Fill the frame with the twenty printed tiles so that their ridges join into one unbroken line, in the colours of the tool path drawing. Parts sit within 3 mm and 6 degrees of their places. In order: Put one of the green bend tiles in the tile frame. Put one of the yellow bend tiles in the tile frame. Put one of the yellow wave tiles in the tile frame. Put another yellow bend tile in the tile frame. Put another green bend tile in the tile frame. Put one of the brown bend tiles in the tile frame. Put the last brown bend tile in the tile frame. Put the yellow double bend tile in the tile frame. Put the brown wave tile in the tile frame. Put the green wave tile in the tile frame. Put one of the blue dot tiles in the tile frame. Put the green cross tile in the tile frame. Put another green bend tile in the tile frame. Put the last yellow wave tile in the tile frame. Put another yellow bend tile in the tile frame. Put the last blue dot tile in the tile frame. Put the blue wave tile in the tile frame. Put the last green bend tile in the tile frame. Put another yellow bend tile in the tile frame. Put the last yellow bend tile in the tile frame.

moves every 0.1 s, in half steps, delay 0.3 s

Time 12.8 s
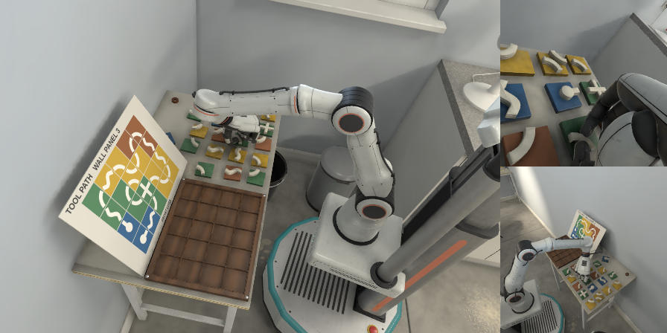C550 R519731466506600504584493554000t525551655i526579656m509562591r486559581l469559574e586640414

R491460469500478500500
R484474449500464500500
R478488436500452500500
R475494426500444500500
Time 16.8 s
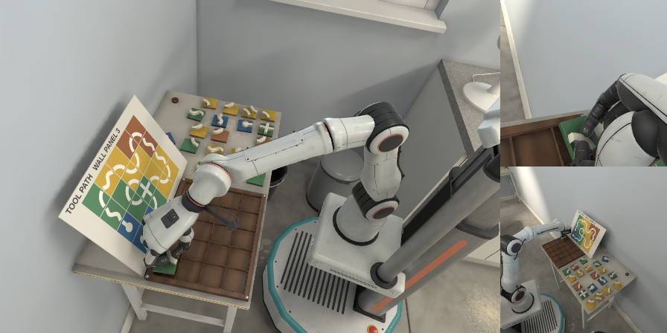C550 R472723345495600496418494443000t525551654i526580656m509564589r486561579l469559572e597634394

R504516502
R502514503
R501508502
R502506499t501506498i501496498
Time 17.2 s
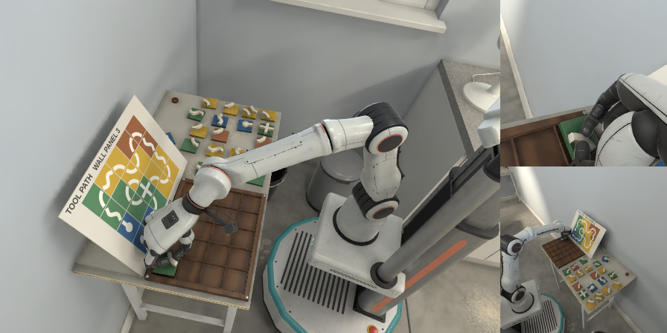C550 R472726345497600494415494448000t525551654i526580656m509564589r486561579l469559572e596634394

R500504497t500502499i500498499
R498504497t500499500i500501500
R498500497t500498500
Ri500502500
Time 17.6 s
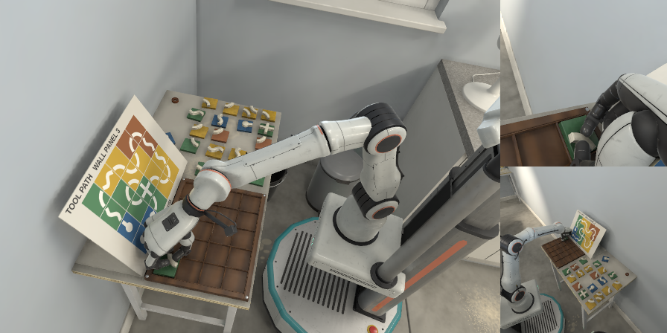C550 R472729345496600495415494448000t524551654i526580656m509564589r486561579l469559572e595635394

Rt501498500i500503500
Rt501497500i500504500
Rt501497500
R501496502t500497500
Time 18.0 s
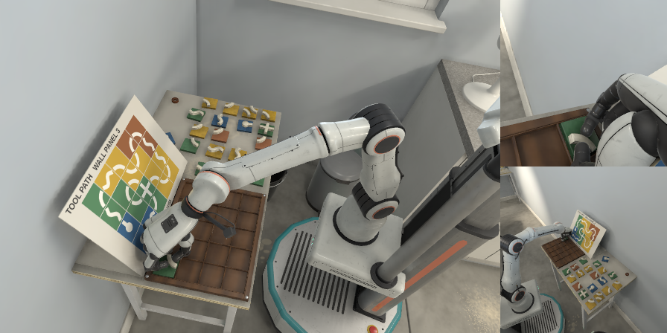C550 R471729344497600495415494448003t524548654i526581656m509564589r486561579l469559572e594635393

R501488502i499500500
R505476506500502500500t500499500i499501500m500499502r500499501l500499501
R508462514500506500500t500502501m500499508r500498506l501497504
R516458531500512500500i500502500m500499508r500498505l501497508
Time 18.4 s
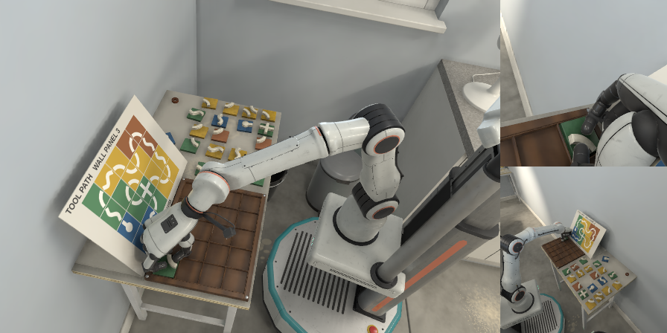C550 R471729344497600495415494448007t525546654i526585656m509564589r486561579l469559572e594635393

R530460555500518500500i500501500m500500509r500498509l501498506
R541468579500526500500m500499507l500500503
R546480596500534500500m500498506r499500505l500500502
R545492607503538500500m500499504r500500503l500500502
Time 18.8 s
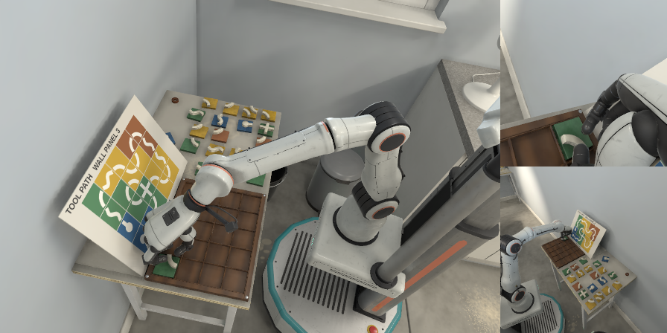C550 R473723347496600495412494452007t525546654i525586656m509563596r486559584l469556577e599633395

R542496617504538499500m499500503r500500503l501500502
R536498616503538498500l501500502
R531500618503538498500r500500502l501500502
R526500622504538499500m500501501l500500502
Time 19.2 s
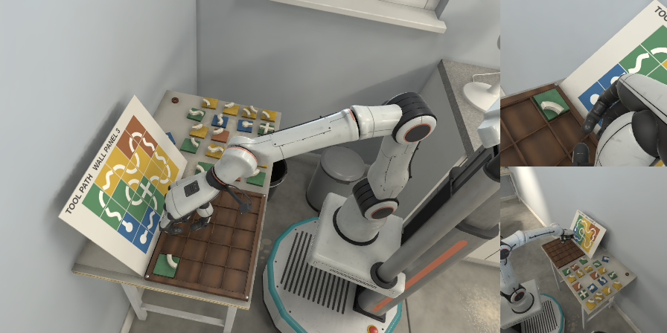C550 R482718367494600495403493475006t525547655i525587656m509561603r486558591l469556581e615629400

R519500622504538499500
R513500621505540496500
R507500624505540496500
R501500626504540499500
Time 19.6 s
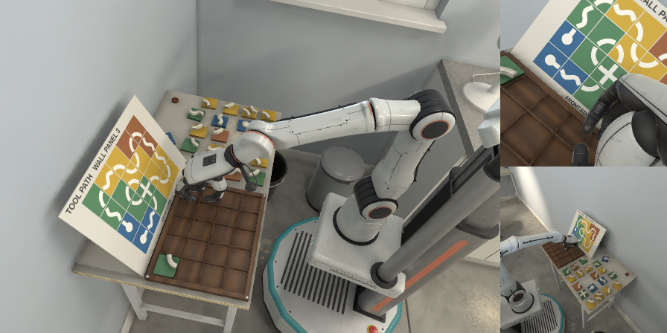C550 R489718393493600496400493504006t525547655i525587656m509561605r486558593l470556583e626628402

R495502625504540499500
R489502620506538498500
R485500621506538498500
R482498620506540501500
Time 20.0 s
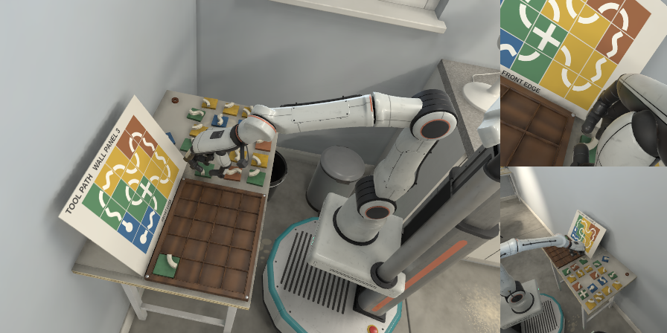C550 R491718420493600498406494533006t525547655i525587656m509562605r486558594l469556584e627628402

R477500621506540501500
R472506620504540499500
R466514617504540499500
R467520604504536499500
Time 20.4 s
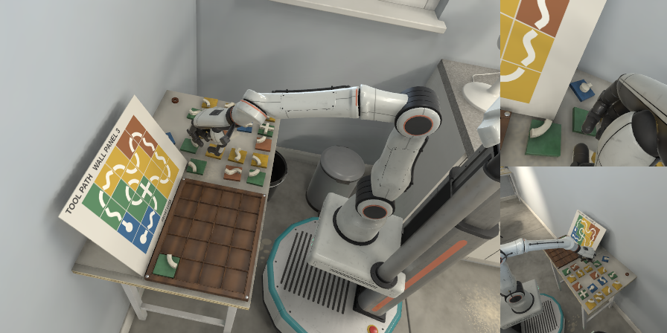C550 R489719446494600501419495559006t525547655i525587656m509562605r486558594l469556584e618628404

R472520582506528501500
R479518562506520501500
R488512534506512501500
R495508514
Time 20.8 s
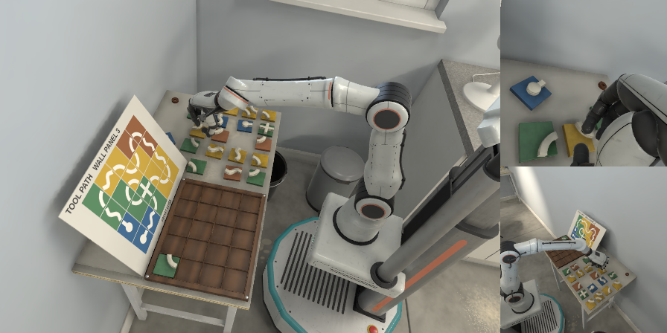C550 R482721471496600502439496579006t525547655i525587656m509562605r486558594l469556584e603632411

R497502502503502500500
hold
hold
hold
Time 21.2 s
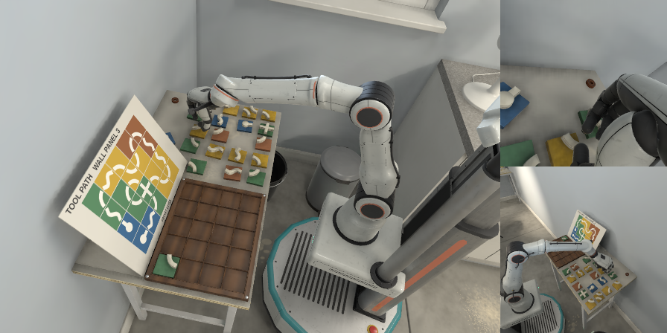C550 R479724480496600505447494585006t525547655i525587656m509562605r486558594l469556584e596635415

hold
hold
hold
R500498500
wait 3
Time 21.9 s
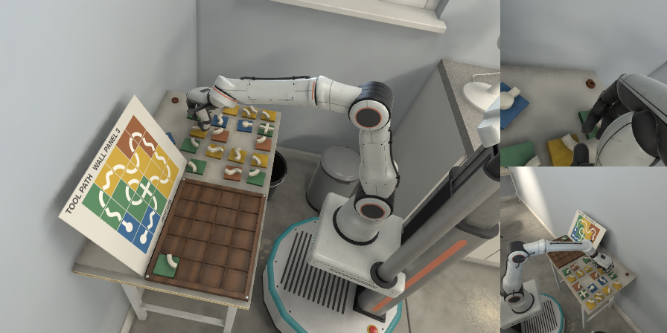C550 R479725480497600505448494585006t525547655i525587656m509562605r486558594l469556584e596635415

R502508499
R502518499
R502522499
R504520499
R503514500
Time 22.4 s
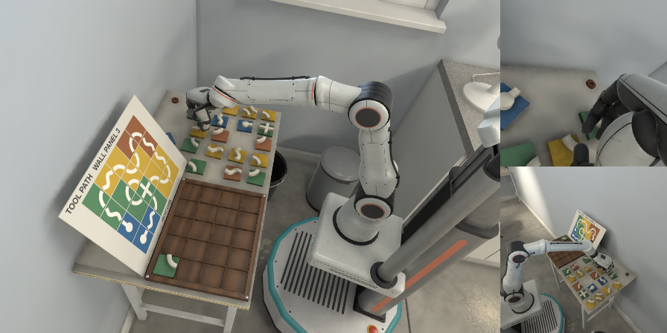C550 R479725480497600505448494585006t525547655i525587656m509562605r486558594l469556584e595635415

R501510502t500503500i500497500
R503506500t499505500i500495500
R502504499t500505500
Ri501495500
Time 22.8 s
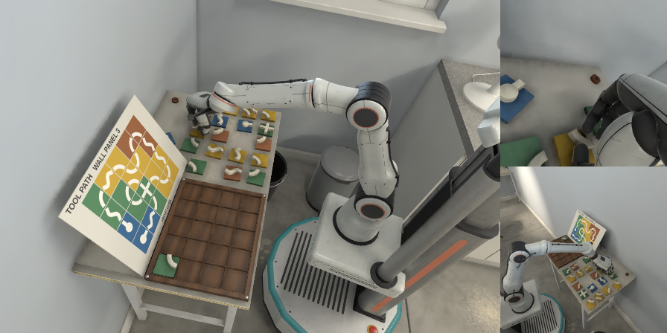C550 R479730480497600505448494585006t525547655i525587656m509562605r486558594l469556584e594636415

Rt500498500i500495500
Rt500500499i500498499
Rt501503498i501497498m500500497r500500497l501500498
R503500500t501507496i501495496m500499495r500500496l501501496
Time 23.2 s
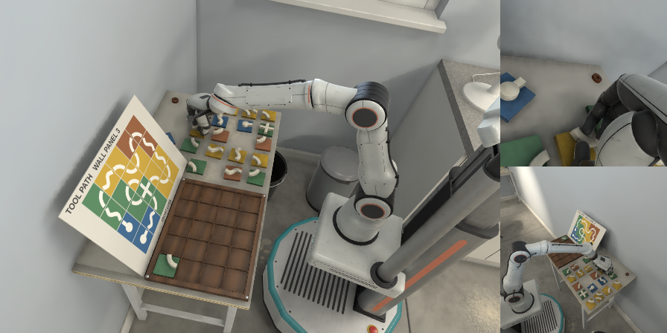C550 R479731480497600505448494585000t524551655i526583657m509562605r486558594l469556584e594636415

Rt501507497r500500496
R503496500t501507497i501494497m500500495r500500496l501501496
R502488499t501507498m500500495r500500496l501501497
R502476499r500500496l501501497
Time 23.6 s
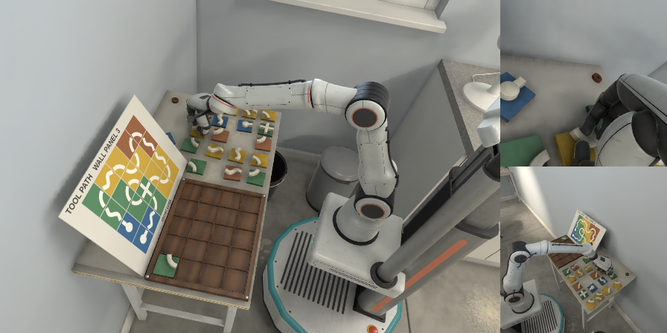C550 R479732480497600505448494585000t525551654i526581656m509561602r486558591l470557581e594636415

R502462499m500500496r500501496l500501497
R505454494500496500500m500500496r499501496l500501497
R512454476500486500500
R523458454498476501500m500501496r499501496l500501497
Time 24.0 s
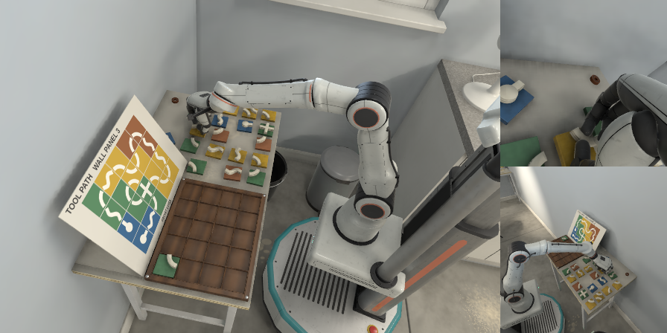C550 R479729479497600505448494585000t525552654i526581656m509561596r486558586l470558577e595636415

R533470429498462501500
R540486408500450500500
R544496393500444500500m500502498r500502498l500500499
R545498385497442500500
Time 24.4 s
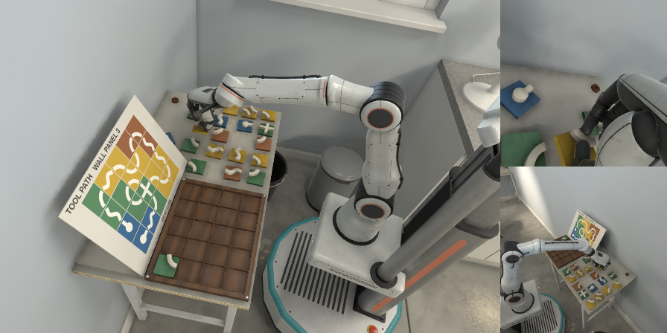C550 R482719472495600505437493577000t525552654i526581656m509562591r486559581l469559574e602633412

R539498384497440500500
R532498382497440500500
R525498382494442499500
R517498378494440499500
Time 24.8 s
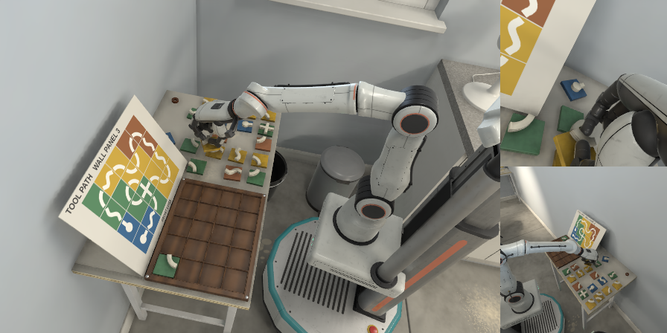C550 R491719448494600504410493544000t525552654i526581656m509564589r486560579l469559572e619628405

R509498377494438499500
R502500375496440498500
R493506376494440499500
R487512379493442498500
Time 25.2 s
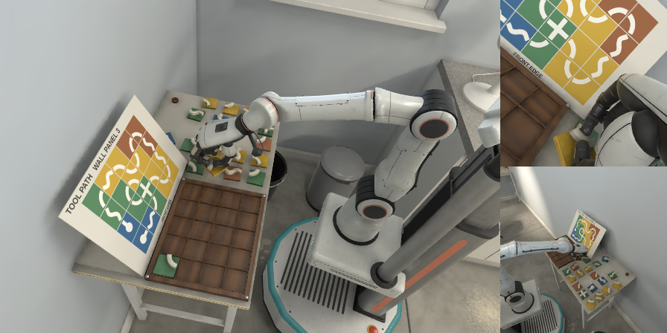C550 R495718422493600502400493500000t525552654i526581656m509564589r486560579l469559572e628628402

R485514398493450498500
R485516418494460499500
R492512451496476501500
R496506475496488501500
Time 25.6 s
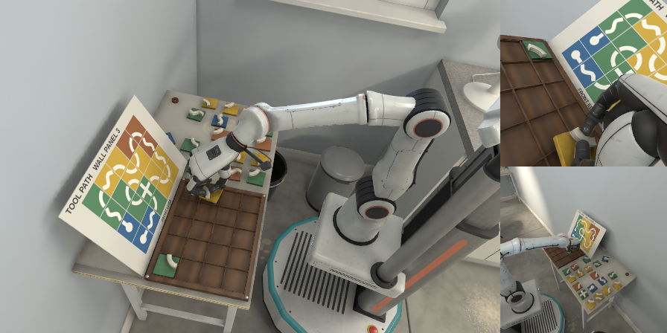C550 R492720395494600499410494458000t525552654i526581656m509564589r486560579l469559572e623628402

R498502491
hold
hold
hold
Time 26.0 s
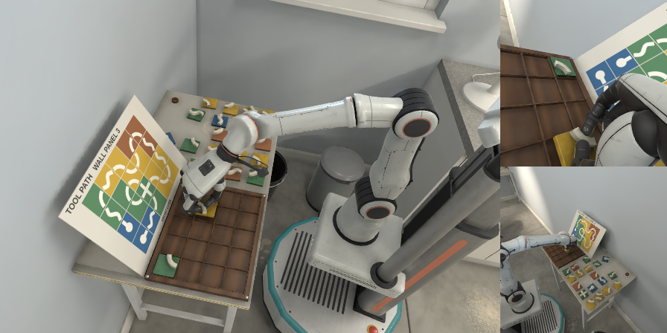C550 R490723386495600497418494443000t525552654i526581656m509564589r486560579l469559572e616629403

hold
hold
R504498502
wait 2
R501498502
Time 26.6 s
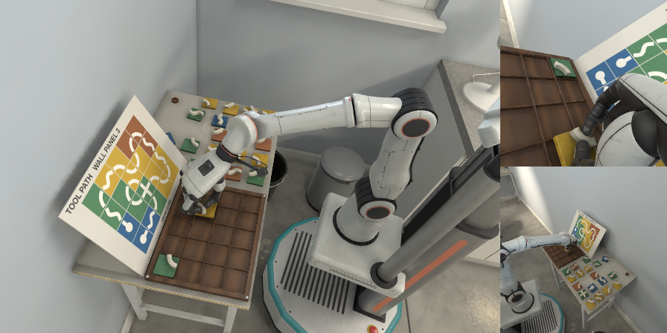C550 R490723385495600496418493444000t525552654i526581656m509564589r486560579l469559572e616629403

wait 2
R503504500500502497500
R504510499501504494500
R504514499
R503516500500502497500
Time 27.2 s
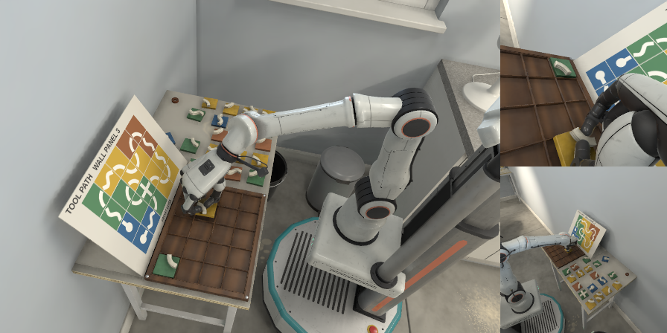C550 R490723386495600496418494444000t525552654i526581656m509564589r486560579l469559572e616629403

R501518502
R501514502
R502508503
R501506502t501505498i501495498
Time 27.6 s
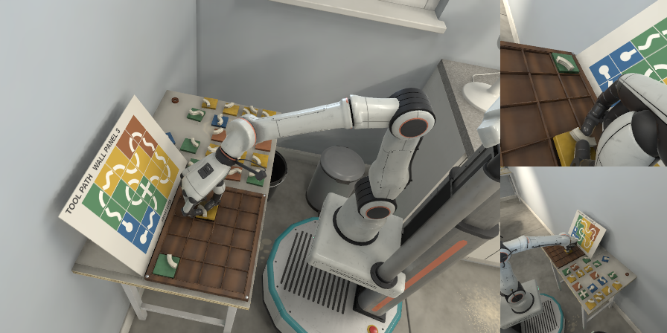C550 R491727385498600497416496446000t525552654i526581656m509564589r486560579l469559572e614629403

R499504498t500501499i500498499
R498504497t500499500i500501500
Rt500499500
R500500500t500498500i500503500
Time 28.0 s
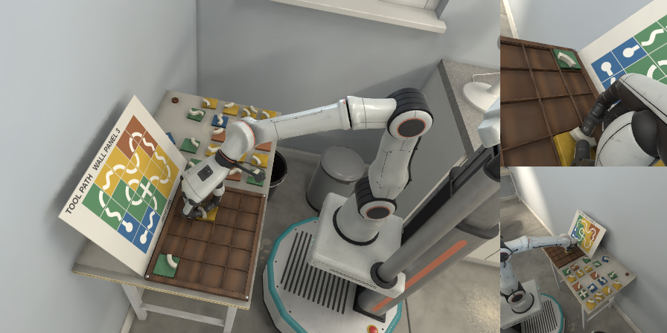C550 R491729386498600496416496446000t525552654i526581656m509564589r486560579l469559572e613629403

Rt500498500
Rt500497500i499504500
R502498499
R503490500
R502480503
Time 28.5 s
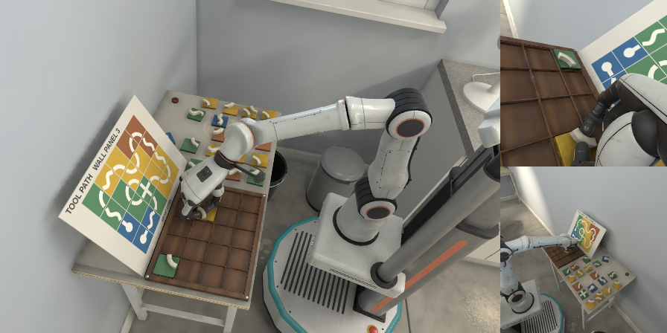C550 R490729385498600497416496446003t524549654i526583656m509564589r486560579l469559572e612629403

R506468511501502502500m500498506r500500504l501498504
R509462521m500497510r500498505
R519460544504502505500t500500501i500500501m500497511r500497510l501497508
R529466566506504505500m500500509l500499505
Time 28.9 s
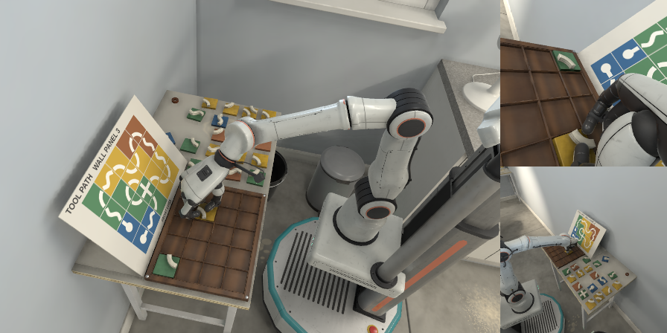C550 R490728385498600497416496446007t524547654i525586656m509564589r486560579l469559572e613629403

R537476587508506507500m500501506r500500505
R541488599511506507500m500500503r500500503l501500502
R544496605512506506500m500500502r500500503l501500502
R545500607512506506500m500500502r500500503l501500502
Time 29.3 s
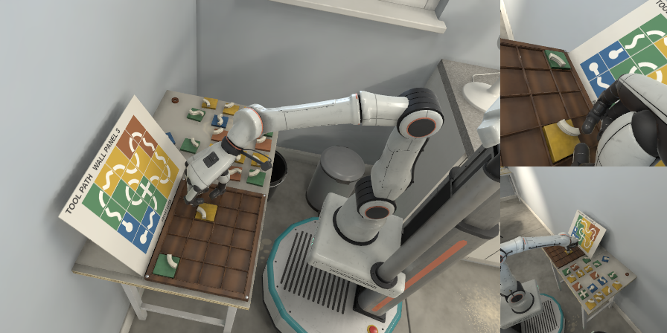C550 R494720394495600500415495448005t524547655i525586657m509561601r486557589l469556580e621628403

R544502605512508506500r500500503l500500503
R545504607514508505500
R544512603514506505500l500499502
R541518599512506503500l501499501
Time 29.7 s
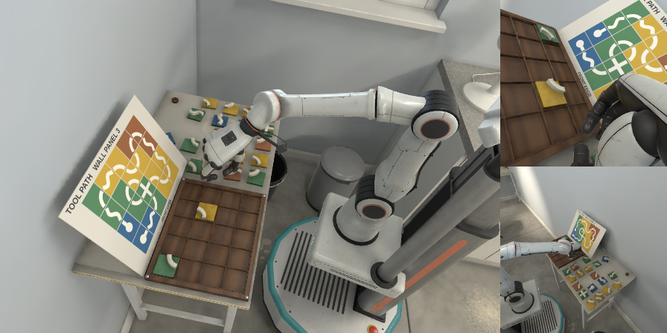C550 R503718417488599507413493451005t524547655i525586657m509561604r486558592l470556582e630628401

R535522584510506503500
R526522566510504503500
R516516541
R509512521504502499500
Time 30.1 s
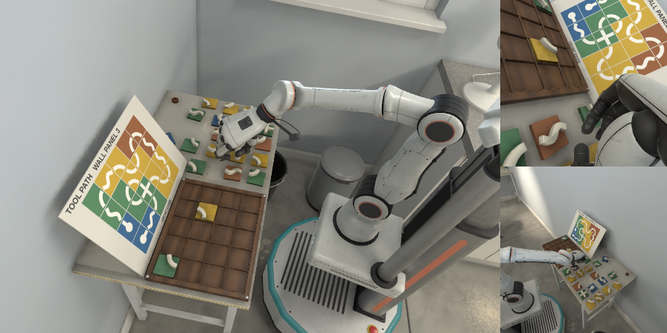C550 R512720440484597515411492455006t524547655i525586657m509561605r486557594l469555585e634628398

hold
R501502502
hold
hold
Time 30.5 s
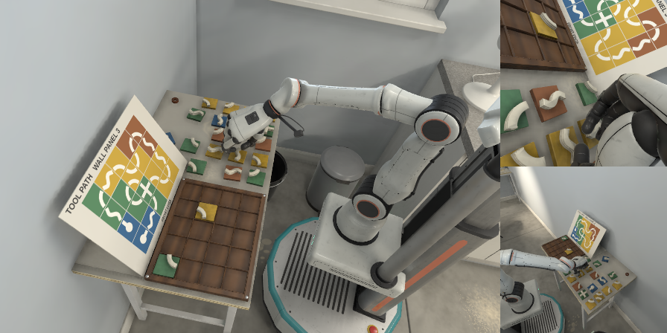C550 R516724450483597519410493457006t524547655i525586657m509561605r486557594l470555585e633628399

R498508501
R498518501
R500524503
R501522502
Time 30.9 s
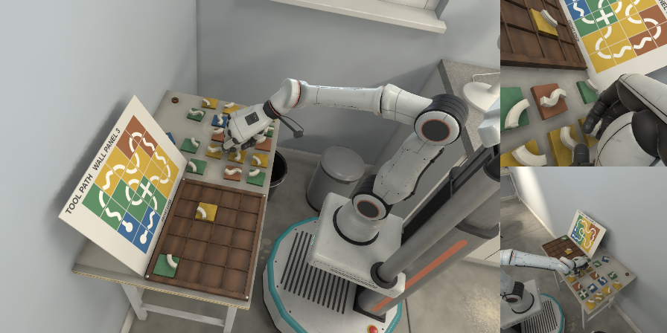C550 R516724450483596520410493457006t524547655i525586657m509561605r486557594l470555585e633628399

R500518500
R502512499502498499500t500503500i500497500
R502508499t500505500i500495500
R500504500i500495500
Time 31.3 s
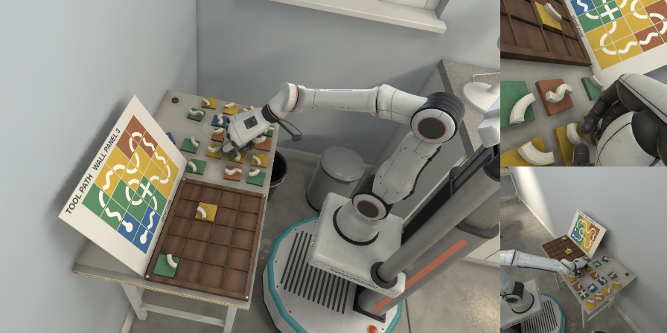C550 R516729450483597520410493457006t524547655i525586657m509561605r486557594l470555585e631628400

Rt500499500i501494500
Ri501495500
Ri501495500
Rt500503499i500499499m500501499r500500499l500500499
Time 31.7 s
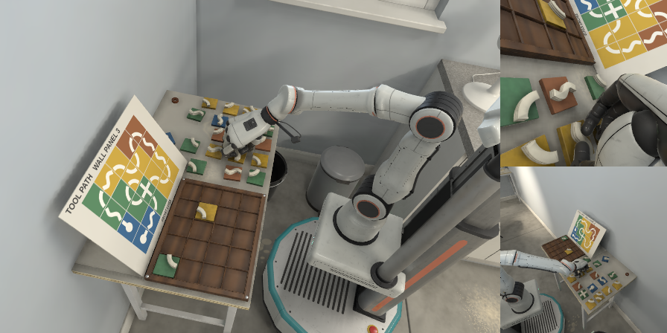C550 R516731450484596521410494456000t524550655i526582657m509561605r486557594l470555585e630628401

Rt501507497i500497497m500500496r500500496l500501497
Rt501509496i501495496m500499495l501500496
Rm500500495r500500496l501501496
R502490499t501506498i501495498m500500495r500500496l501501496
R502478499t500504499i500497499m500500495r500500496
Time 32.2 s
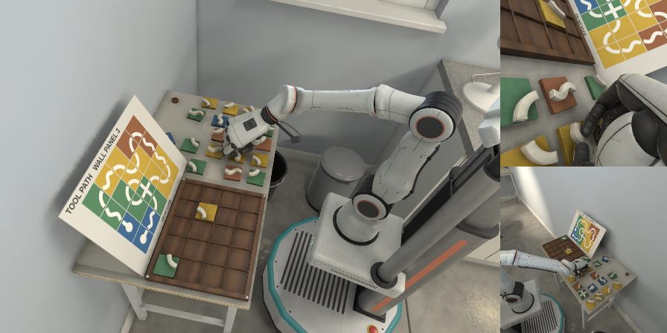C550 R516731450484596521410494456000t524549654i526579656m509562604r486557593l470555584e630628401

R499464498m500500496r500500496l500501497
R498456494t500503499i500498499m500500496r500501496l500501497
R489454476t501504499i501497499m500501496r500501496l500501497
R479456456t501505498i501496498r499501496l500501497
